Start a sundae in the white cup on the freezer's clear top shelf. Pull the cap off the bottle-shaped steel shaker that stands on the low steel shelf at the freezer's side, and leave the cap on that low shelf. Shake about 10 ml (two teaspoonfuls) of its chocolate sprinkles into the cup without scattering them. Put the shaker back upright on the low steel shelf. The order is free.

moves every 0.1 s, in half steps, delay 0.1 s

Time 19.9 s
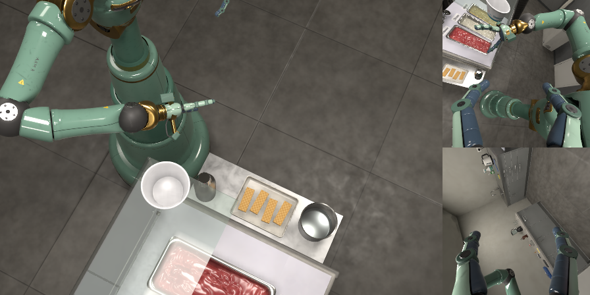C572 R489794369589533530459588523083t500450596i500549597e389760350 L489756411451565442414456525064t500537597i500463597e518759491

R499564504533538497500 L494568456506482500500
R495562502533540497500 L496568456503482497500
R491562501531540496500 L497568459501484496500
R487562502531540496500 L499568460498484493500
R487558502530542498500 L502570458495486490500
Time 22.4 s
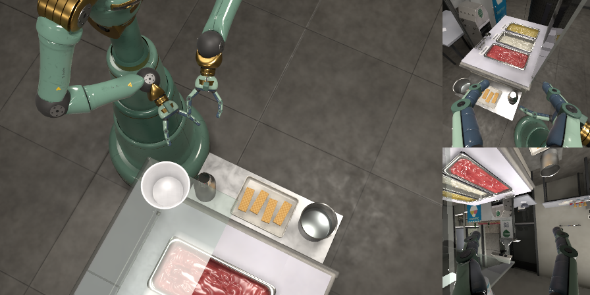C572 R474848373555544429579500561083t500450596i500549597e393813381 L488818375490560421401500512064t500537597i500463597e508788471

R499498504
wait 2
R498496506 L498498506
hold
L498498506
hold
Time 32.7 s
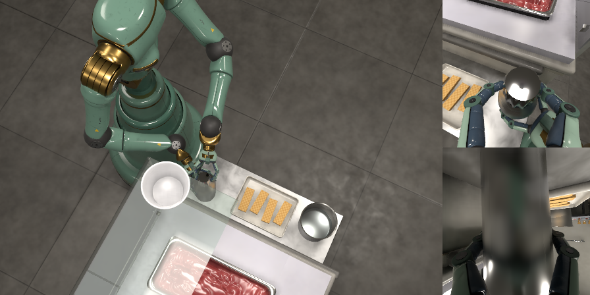C572 R486937358555544429579500561065t500462597i500539597e402902390 L488913358491560421401500511037t500530596i500482596e498878454

L502462511501498498500
L508466526503494499500
L515474541502490501500
L521490556502486501500
L524508564504484499500
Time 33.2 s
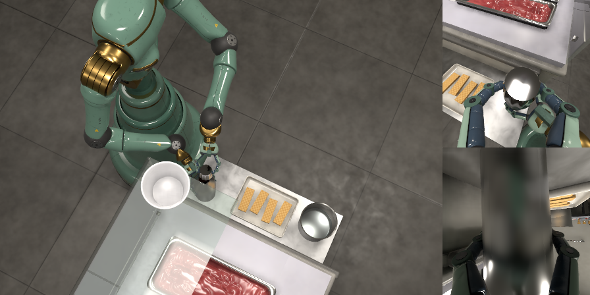C572 R486937358555544429579500561065t500462597i500539597e402902390 L490905363494561421400500507037t500530596i500482596e502877459

L522530559504486499500
L518550546503488499500
L512572532
L508590520
L504598514
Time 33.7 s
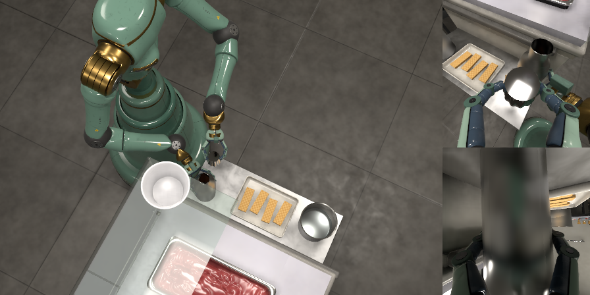C572 R486937358555544429579500561065t500462597i500539597e402902390 L496916376503564423400500496037t500530596i500482596e502884471

L502600511
L502598511
L502594511
L503578510
L504560508
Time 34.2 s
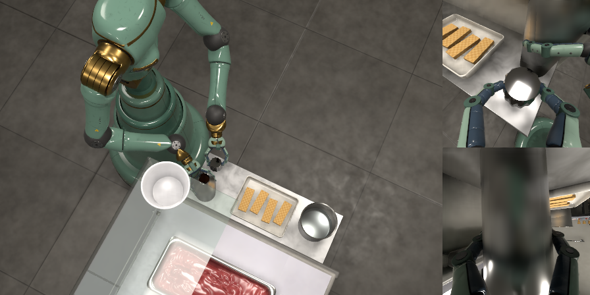C572 R486937358555544429579500561065t500462597i500539597e402902390 L497943378503564423400500496037t500530596i500482596e494891470

L500542506
L499526504
L499512502
L497504501
hold
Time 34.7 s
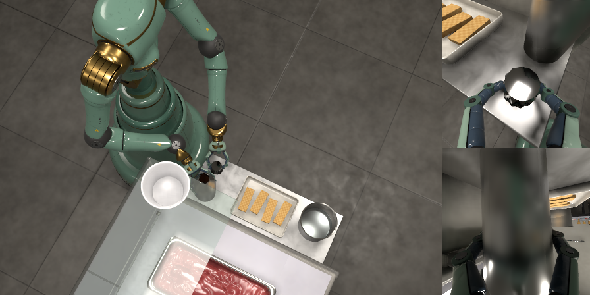C572 R486937358555544429579500561065t500462597i500539597e402902390 L498953379503564423400501496037t500530596i500482596e491891465

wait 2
L499498502t500483497i500524490
Lt500499500i500501500
Lt500502500i500498500
Lt500504500i500496500
Lt500510500i500486500
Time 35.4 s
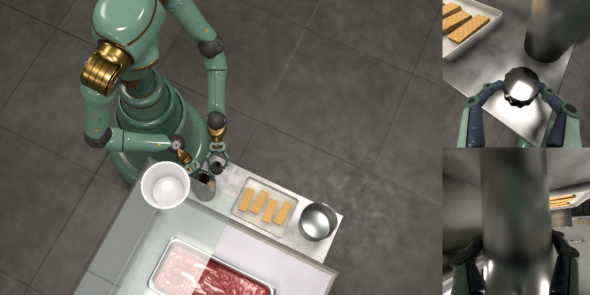C572 R486937358555544429579500561065t500462597i500539597e402902390 L498954379503564423400501496041t500531596i500479597e491891465

Lt500512500i500482500
Lt500505500i500486500
Lt500498500i500494499
Lt500495500
hold
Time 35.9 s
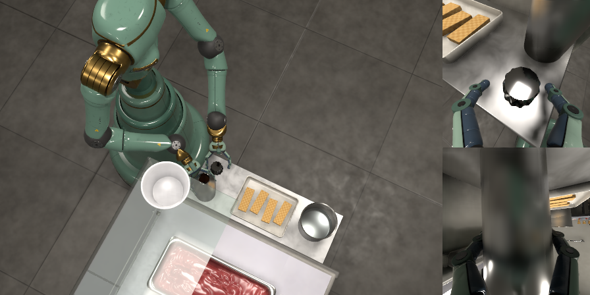C572 R486937358555544429579500561065t500462597i500539597e402902390 L498954379503564423400501496065t500539596i500463597e491891465

L499494504
L497490508
L497478514
R499496502 L498464518
R499488502 L498444525
R499478502 L498426531500498500500
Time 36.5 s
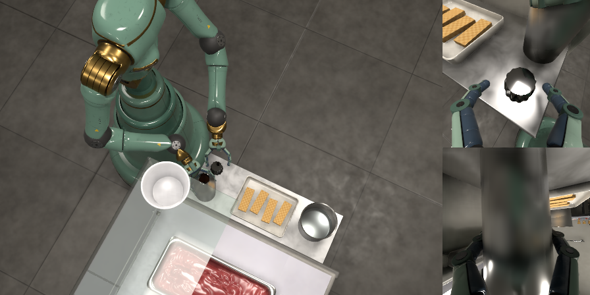C572 R486937358555544429579500561065t500462597i500539597e402902390 L497950381503564423400501496063t500537596i500463596e492892470

R499468504 L497418533
R497454503 L498418531
R497450501 L498430525499500502500
R499452502 L498452516
R499460502 L499472510
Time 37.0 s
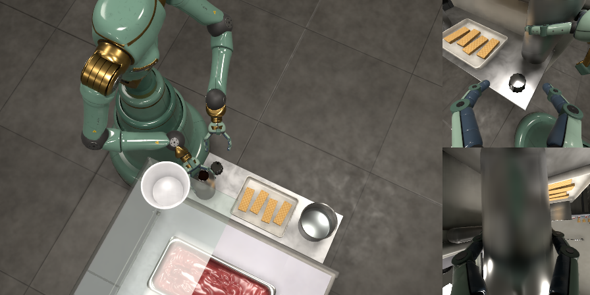C572 R486928358555544429579500561065t500462597i500539597e400901388 L497930389504564423400500495063t500537596i500463596e498890484

R500472500 L498488506
R499484502
R499492502
hold
hold
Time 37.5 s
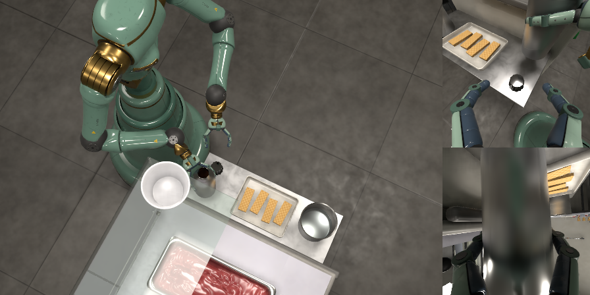C572 R486922358555544429579500561065t500462597i500539597e399900387 L497926390504564423400500495063t500537596i500463596e499889485

hold
hold
L498498499
hold
hold
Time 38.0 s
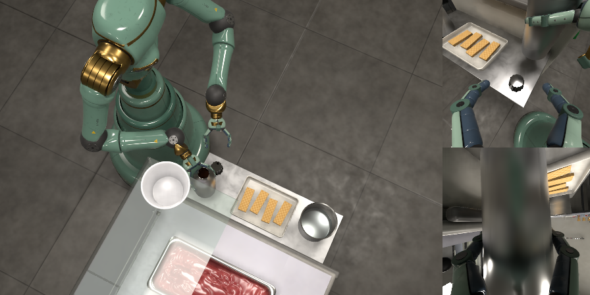C572 R486922358555544429579500561065t500462597i500539597e400900387 L497926390504564423400500495063t500537596i500463596e499889485

hold
R499496502 L499496502
R499490502e501494496 L499492502e504490499
R499482502e502486501 L499484502e503484499
R497476501e500480506 L499478502e498478499
R497470503e500474506 L499470504e496472501
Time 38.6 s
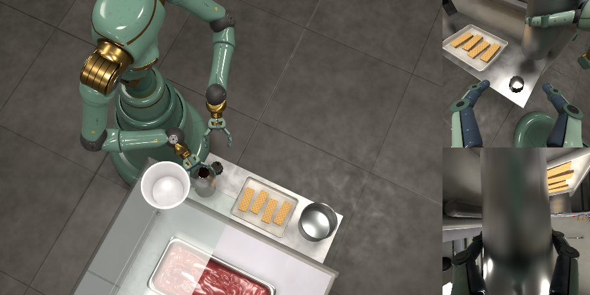C572 R487920358555544429579500561065t500462597i500539597e400899387 L497924390504564423400500495063t500537596i500463596e500887485

R499464504e502466507 L499464502e496464501
R499456502e502462507 L499458502e496458499
R499450502e501460504 L497452501e498456499
R497444501e501460503 L497446501e499456502
R497448501e501460503 L497448501e500458500
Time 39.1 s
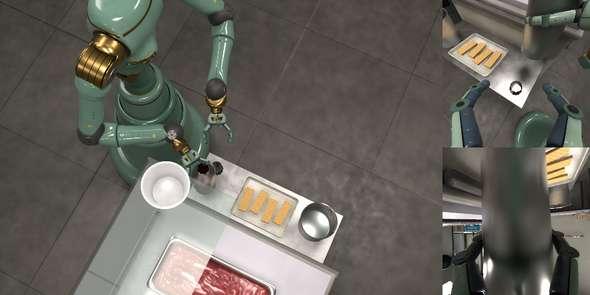C572 R486909358555544429579500561065t500462597i500539597e399890388 L497913390504564423400500495063t500537596i500463596e499878485

R499456502e501462503 L499456504e498458499
R499460502e502462505 L499460504e498460499
R499458502e501462504 L499458502e498458499
R499456504e501460503 L499456502e498458499
R499458504e501460503 L499460502e498458499
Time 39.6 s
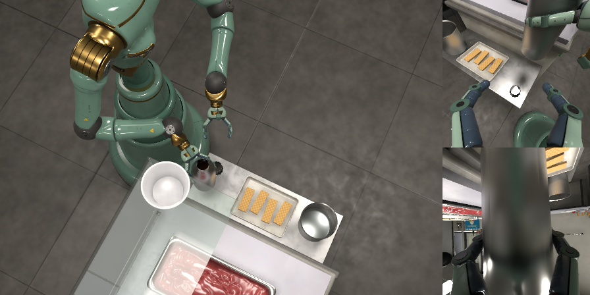C572 R486897358555544429579500561065t500462597i500539597e399879389 L497901390504564423400500495063t500537596i500463596e498867485

R497458501e501460503 L497458501e498458499
R497458501e501460503 L497458501e498458499
R499454502e501460503 L499456502e498458499
R499456502e501460503 L499458502e498458499
R499458502e501460503 L499458504e498458499
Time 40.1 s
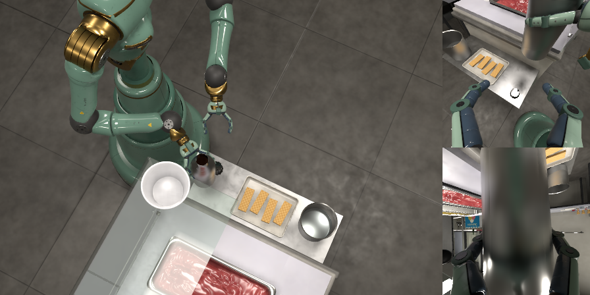C572 R486886358555544429579500561065t500462597i500539597e399868390 L497890390504564423400500495063t500537596i500463596e497855485

R499456504e501460503 L497456503e500458500
R499454504e501460503 L497456501e501458498
R497456501e501460503 L499458502e499458497
R497458501e501460503 L499460502e498458499
R499456502e501460503 L499458504e500458500
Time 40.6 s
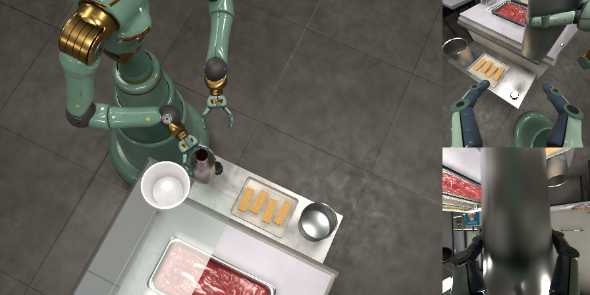C572 R486875357555544429579500561065t500462597i500539597e399857391 L497879390504564423400500495063t500537596i500463596e497844485

R499456502e504460501 L497458503e500458500
R499458504e501460503 L497458501e499458497
R499456504e501460503 L499458502e499458497
R497458501e501460503 L499458502e498458499
R497458501e502460501 L499458504e498458499
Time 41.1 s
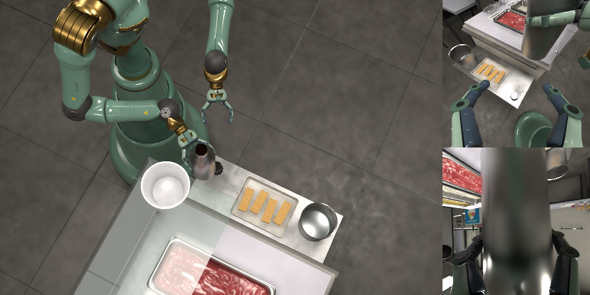C572 R486863358555544429579500561065t500462597i500539597e399846392 L497868390504564423400500495063t500537596i500463596e496833485

R499456504e502460501 L497456501e500458500
R499456504e504460501 L497456501e501458498
R499456502e503460503 L497458501e501458498
R497456501e501460503 L499456504e500458500
R497458503e501460503 L499458504e498460499
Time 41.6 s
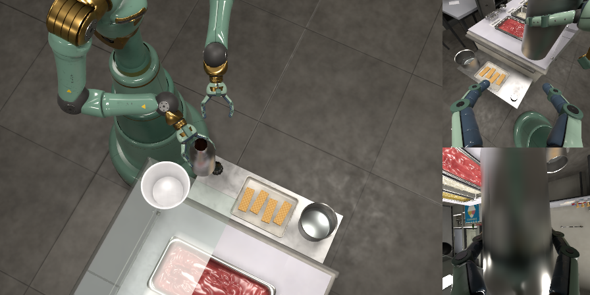C572 R487852357555544429579500561065t500462597i500539597e400835392 L497857390504564423400500495063t500537596i500463596e496822485

R499456504e503460503 L497458501e498460499
R499454502e503460503 L497456501e501458498
R499456502e503460503 L499456502e500458500
R497458503e501460503 L499458504e500458500
R497460503e501460503 L497460503e498460499
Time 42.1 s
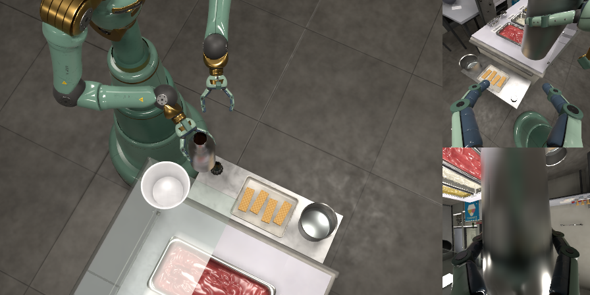C572 R487841358555544429579500561065t500462597i500539597e400824393 L497845390504564423400500495063t500537596i500463596e496811485

R497464501e502460505 L497464503e496460499
R499470502e504464508 L499472502e497464497
R499478504e504476506 L499480502e499476497
R499486504e503490503 L497488501e499488497
Re501498503 L497492501
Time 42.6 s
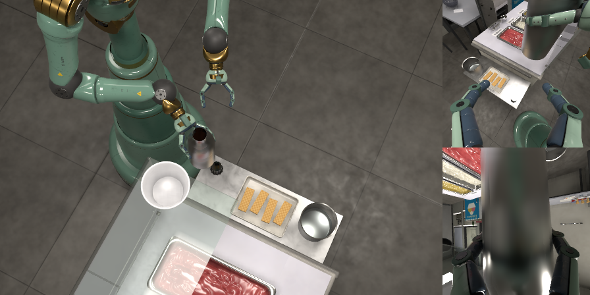C572 R486834358555544429579500561065t500462597i500539597e400815395 L497838390504564423400500495063t500537596i500463596e495802485

hold
L499496504
hold
hold
R500490500499500496500 L504490501
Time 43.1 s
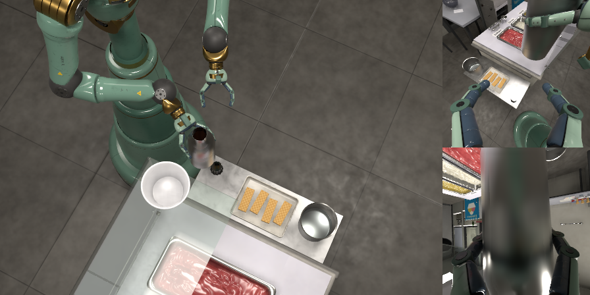C572 R486834358555544429579500561065t500462597i500539597e400814395 L497838390504564423400500495063t500537596i500463596e495801485

R504480495499502491500 L511478500498502499500
R510468489498506482500 L522464497496504499500
R516454484495508473500 L532448494496504501500
R522440480494510464500 L543430492496506501500
R526428473494512458500 L552416491496508501500
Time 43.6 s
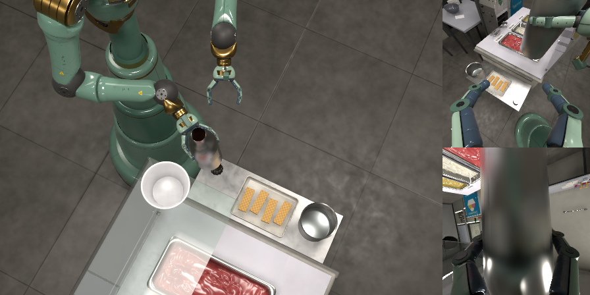C572 R490826354558533425581489558065t500462597i500539597e401815396 L503829388501562421400499498063t500537596i500463596e499797485

R528420469493514453500 L556408490494508500500
R530418468492514451500 L561404490494508500500
R530418470490514450500 L561404490494508500500
R530418470492516451500 L557404488494508500500
R527418465494514451500 L546406484493508502500
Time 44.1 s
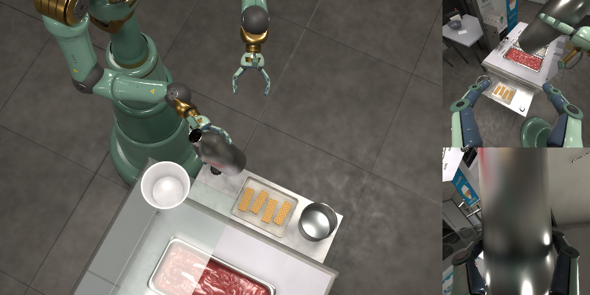C572 R498804345555501416576457549065t500462597i500539597e413817399 L519804384495558418400500505063t500537596i500463596e510781483

R525422460494514449500e569490490 L530412481493508502500
R519426452494512449500 L505420472494508500500
R515430446496510450500 L481428464494508500500
R507436437501510449500 L455438454494506500500
R502442429503508448500 L431446448496506501500
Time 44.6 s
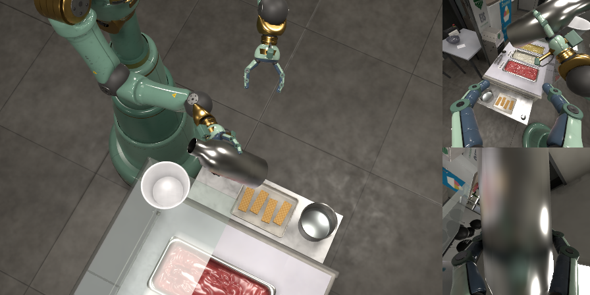C572 R504785332539475411554428544065t500462597i500539597e430814397 L522783376489552416401499513063t500537596i500463596e513771475

R496446427501506448500 L417450446496506501500
R492448432501506448500 L412450444496506501500
R488454445499504449500 L410450443494506500500
R482462462496502450500 L412452444494506500500
R477472481492502451500 L411452445496506501500
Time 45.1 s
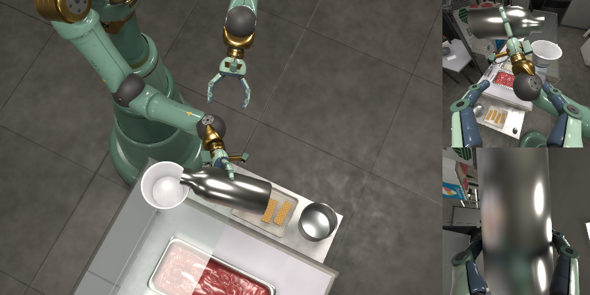C572 R502772313519462410517411542065t500462597i500538597e441805386 L500770360484548414402499518063t500537596i500463596e510764461

R474478495489500454500 L413450446496506501500
R473486505489500460500 L414452449494508500500
R475490510490500467500 L420454451494506500500
R484492509493500478500 L432462459496504501500
R491494507496500486500 L445468468498504499500
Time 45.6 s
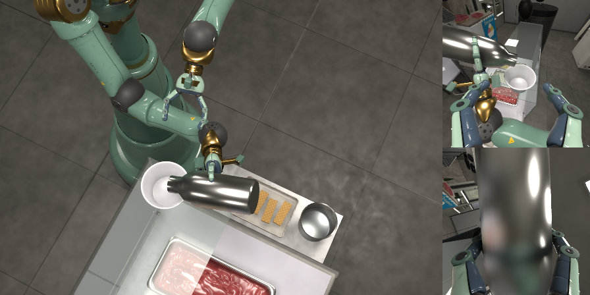C572 R496768312502450414484414549065t500462597i500538597e442803381 L478757345479545413403500524063t500537596i500463596e500756444

R495496507498500493500t500536492i500450482 L462478480498504499500
L475486491
R498496506 L488492498
hold
hold
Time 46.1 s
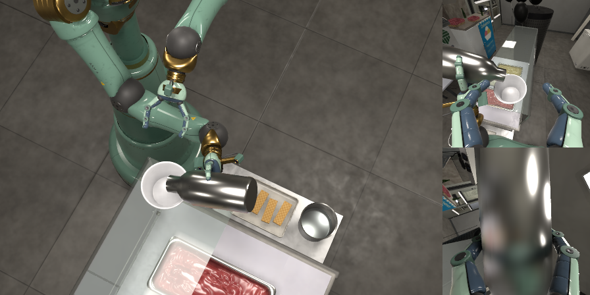C572 R495768312500449414481416550065t500462597i500538597e442803381 L471753340477544413403500526063t500537596i500463596e494752437

hold
hold
hold
R496496505 L497498509
hold
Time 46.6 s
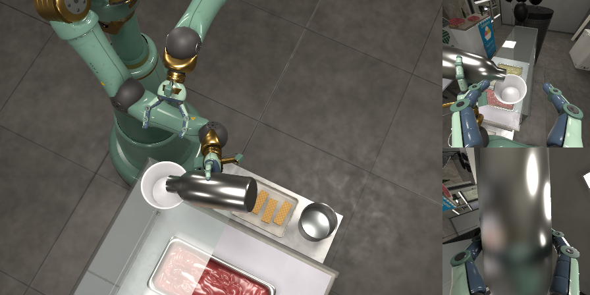C572 R495768312500449414481416550065t500462596i500538597e441803381 L471753340477544413403500526063t500537596i500463596e494752437

R498496506
hold
hold
hold
hold
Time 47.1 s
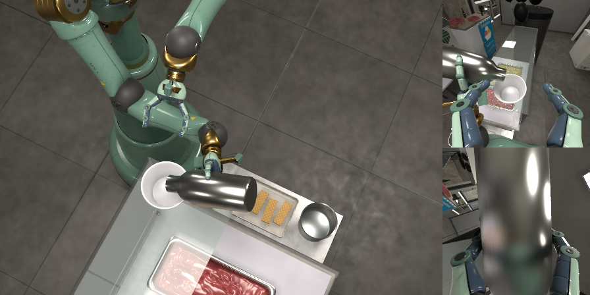C572 R495768313500449414481416550065t500462596i500538597e441803381 L471753340477544413403500526063t500537596i500463596e494752437

hold
hold
hold
hold
hold
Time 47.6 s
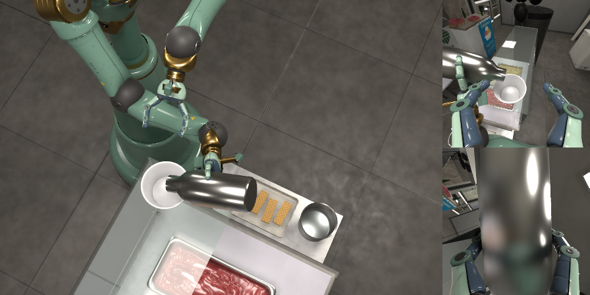C572 R495768313500449414481416550065t500462596i500538597e441803381 L471753340477544413403500526063t500537596i500463596e494752437

hold
hold
R520494503496500492500
R533492503495500483500
R501496509494500481500
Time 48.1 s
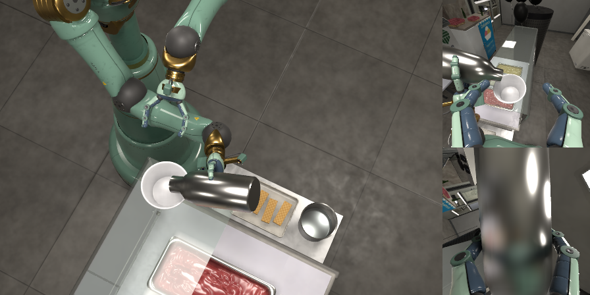C572 R498767312498448415478417552065t500462596i500538597e443802381 L470753340477544413403500526063t500537596i500463596e494752437

R466500513493500483500
R480482508493502483500
R512466502493500483500
R502484505498500489500
R475510510499500496500
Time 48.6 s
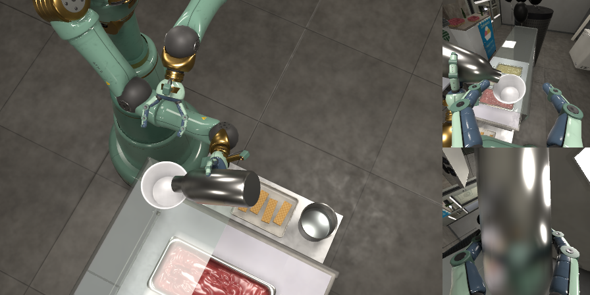C572 R497764313489444418465425556065t500462596i500538597e447798380 L470753340477544413403501526063t500537596i500463596e494752437

R492500506
R520480498
R503492503
R473514512
R469514510
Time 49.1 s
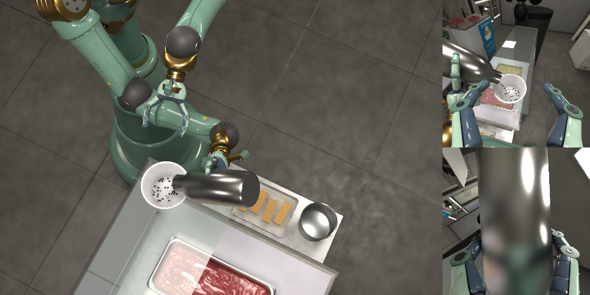C572 R496765314489444418464425556065t500462596i500538597e447799380 L471753340477544413403500526063t500537596i500463596e494752437

hold
hold
hold
hold
hold
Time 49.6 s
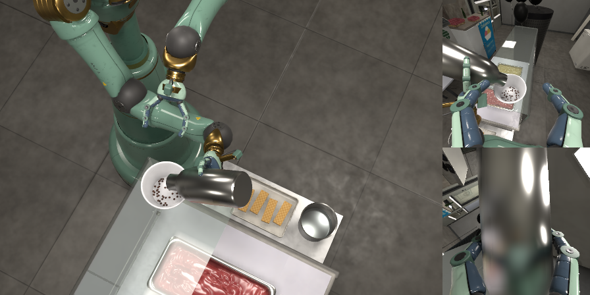C572 R493766314489444418464425556065t500462596i500538597e443801380 L471753340477544413403500526063t500537596i500463596e494752437

hold
R517482500
R531472496499500497500
R505488504498500495500
R473508512498500495500
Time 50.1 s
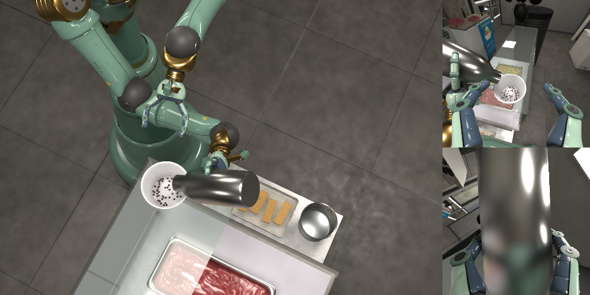C572 R497763313488444418464426556065t500462596i500538597e447798379 L471753340477544413403500526063t500537596i500463596e494752437

R487496506498500495500
R517476500
R503490503499500497500
R477512511
R492500506
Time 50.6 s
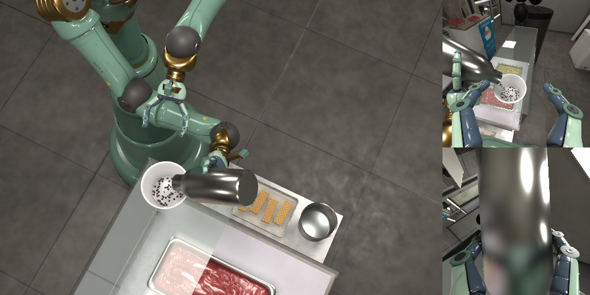C572 R495764314486443419461428557065t500462596i500538597e447798379 L471753340477544413403500526063t500537596i500463596e494752437

R517480500
R503492503
R473516510
R469516510
hold
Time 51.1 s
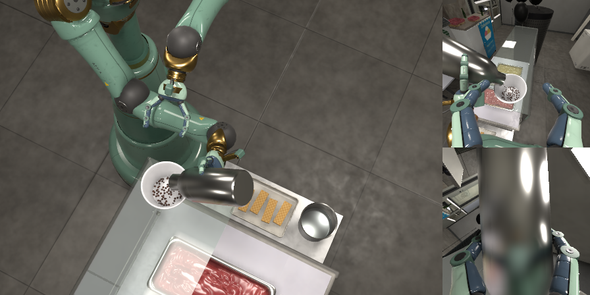C572 R493765314486443419461428557065t500462596i500538597e444800379 L471753340477544413403500526063t500537596i500463596e494752437

hold
hold
hold
hold
hold
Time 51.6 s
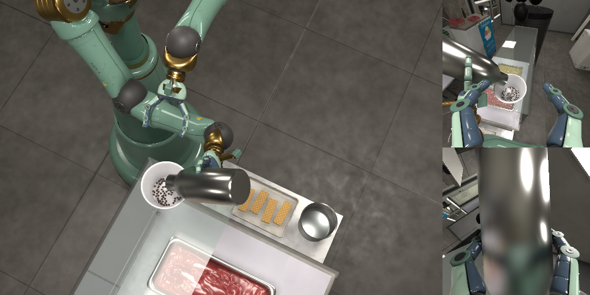C572 R492766314486443419461428557065t500462596i500538597e443801380 L471753340477544413403500526063t500537596i500463596e494752437

hold
R519480500501500498500
R535468497499500496500
R508486503
R473510510499500497500
